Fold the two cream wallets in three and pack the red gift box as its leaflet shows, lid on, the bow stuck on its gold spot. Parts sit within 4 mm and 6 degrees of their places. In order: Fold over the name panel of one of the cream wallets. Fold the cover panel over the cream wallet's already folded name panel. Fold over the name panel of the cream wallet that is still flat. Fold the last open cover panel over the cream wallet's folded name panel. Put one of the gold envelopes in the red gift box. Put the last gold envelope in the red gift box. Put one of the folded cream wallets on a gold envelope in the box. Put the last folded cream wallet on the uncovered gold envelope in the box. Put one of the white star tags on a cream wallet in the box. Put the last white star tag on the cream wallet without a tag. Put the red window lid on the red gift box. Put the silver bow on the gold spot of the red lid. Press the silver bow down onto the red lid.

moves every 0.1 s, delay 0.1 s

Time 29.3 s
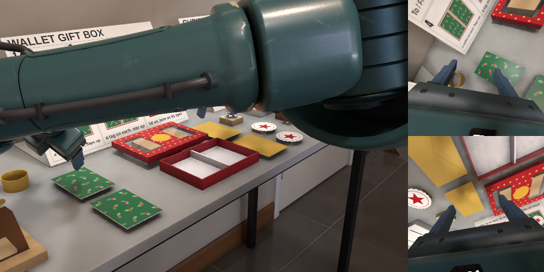C522 R511583491477596515424492436094e597514491 L432581433483571568580550468080e455525324

R511517509504493497500e503501499 Le499496501
R503514503
R501509500500500499503
R500504500
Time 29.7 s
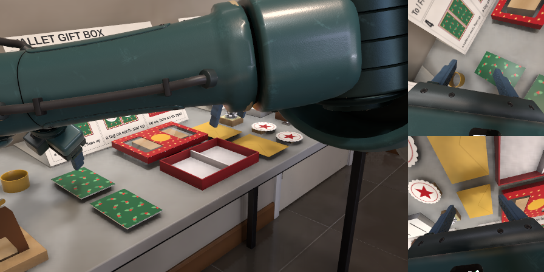C522 R517589495479596519432499427094e600515491 L432581433483571568580550468080e454524324

hold
R500500500500500500495
L500500500
hold
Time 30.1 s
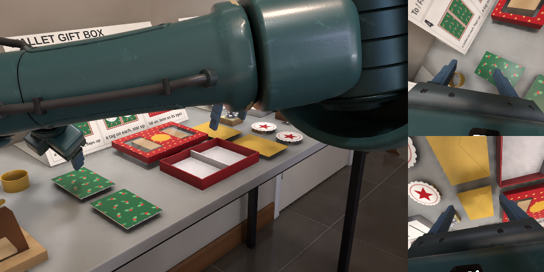C522 R517590495480596519431500427093e599515491 L432581433483571568580550468080e454524324

hold
R500504500 L501500499499502501500
R500509500 L502501499498504502500
R501515499 L503502499497507504500
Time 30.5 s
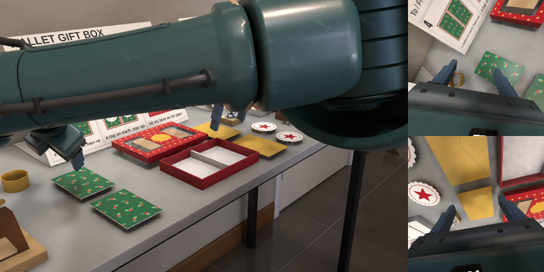C522 R517592495480596519431500427092e599516491 L432581433484572568579551465080e454523324

R501518499500499500500 L505502498495511506504
R501516500 L506503498493513507500
R501511500500500500493 L506503498493514507500
R501505500 L506503497492515508500
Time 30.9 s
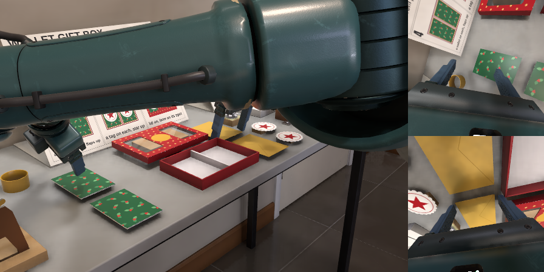C522 R517599495480596518432500427092e598519490 L435583432489576564565554447084e454522326

R500502500500500500487 L506503497492515508500
R500500500 L506503497493515508500
L506504497493515508500
L506503497492515508503
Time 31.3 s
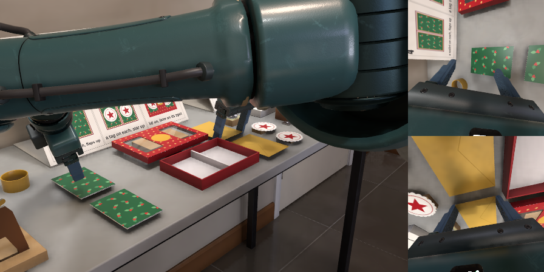C522 R517599495480596518432500427082e598520490 L437584431492581558547554430084e454521327

R500499500500500500496 L506502497492515508500
R500494500 L506503497493515508497
R499488499 L506504497493515508500
R498480492 L505503497492514508500
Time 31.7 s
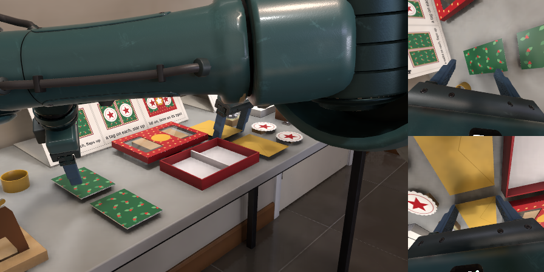C522 R517597494480596518432500427081e599518491 L440585429494587548519548415084e454520331

R497475482498500498500 L505503496492514508500
R493479468496500496500 L505502497493515508500
R490486457496500495500 L505503497493515507500
R489491452496500495500 L505503496492515507504
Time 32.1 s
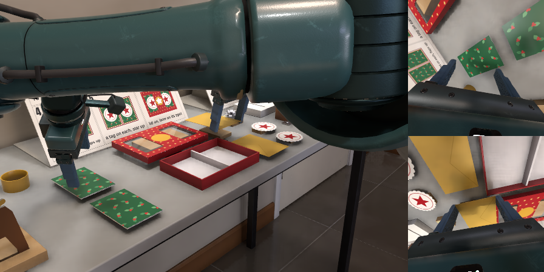C522 R515588484484597515432500427081e596515490 L442586428493591541497540409084e454518333

R489492451495500495500 L505503496492515508500
R490491451494500495500 L505502497493515508500
R490491451494501495500 L505503497493514508500
R489491452495501495500e468495488 L505503497492514508500
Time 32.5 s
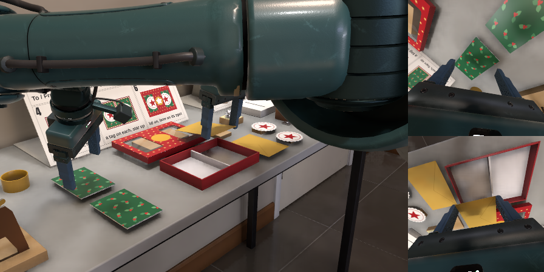C522 R510584463491599508432500427081e585514488 L444587427491594532472528408088e454517337

R489492452495500495500 L505502497492515508500
R491496457495500495500 L504502497493515508500
R493502465496500496500 L504503497493514508500e501493509
R496507480498500498500 L504502498493513507500
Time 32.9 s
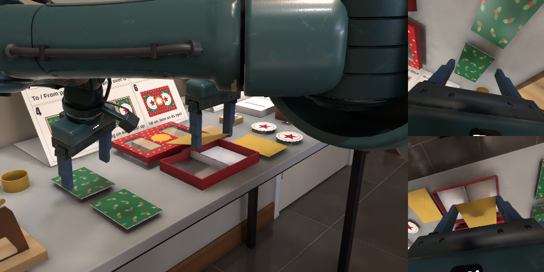C522 R506582443499600501431500428081e571513482 L446589425485596523449513415088e454515340

R498510492 L504501498494512506500
R500508499 L503501498496509505500
R500503500 L502501499497506503500
hold
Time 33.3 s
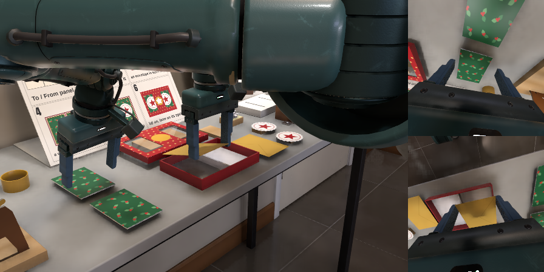C522 R505585440500600500431500428081e568515479 L448589424480596518435500424088e455513344

L500500500
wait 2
R500504500
R499509501
R499515501
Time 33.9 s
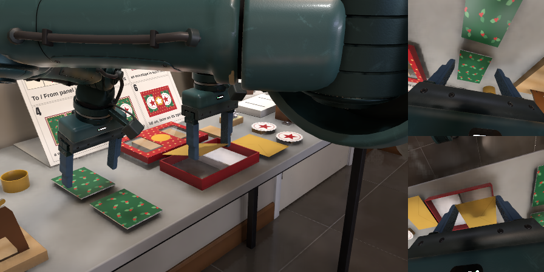C522 R505586440500600500431500428081e568515479 L448589424480596518434500424088e455513344

R500517500
R500514500
R500510500
R500505500
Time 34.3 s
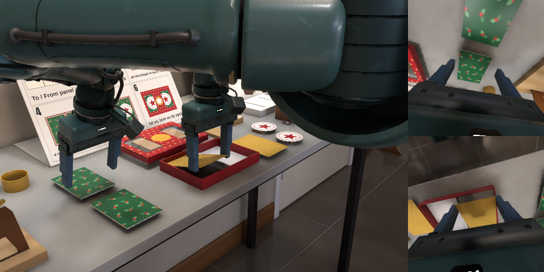C522 R505592440500600500431500428081e567519479 L448589425480596518435500424088e455513344

R500501500500500500514
R500500500500500500509
hold
hold
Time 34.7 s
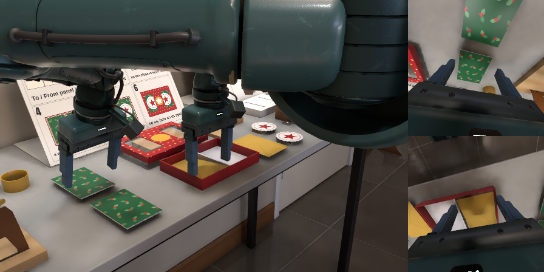C522 R505593440500600500431500428090e567519479 L448589424480596518435500424088e455513344

hold
hold
R500495501
R502489502
R509484507501500501500
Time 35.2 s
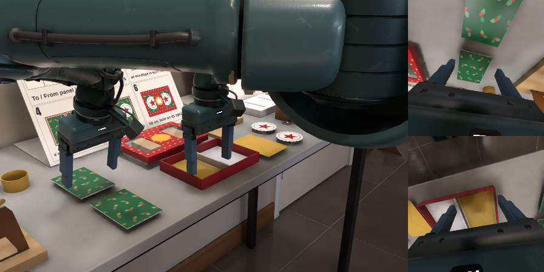C522 R505592440500600500431500428090e567519479 L447589424480596518435500424088e455513344

R517483514502500503500
R527491523504500504500
R534500529505500505500
R537505530506500505500
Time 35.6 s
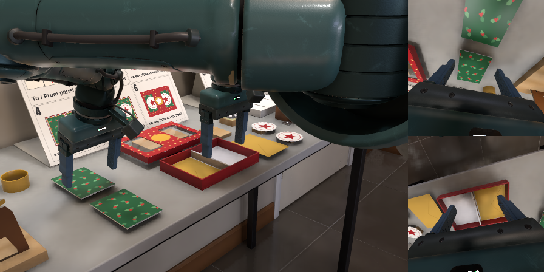C522 R516587449494600506431500428090e581515486 L447589424480596518435500424088e455513344

R537505531506500506504
R537504531505499506500
R537504531505499505497
R533504527505500504500
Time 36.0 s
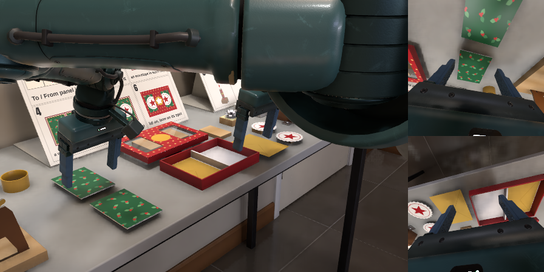C522 R531589461485598512432499427094e598514491 L448589425480596518435500424088e455513344

R528504523505500504500
R519503517504500503500e529497499 Le499500500
R512501510
R505500505
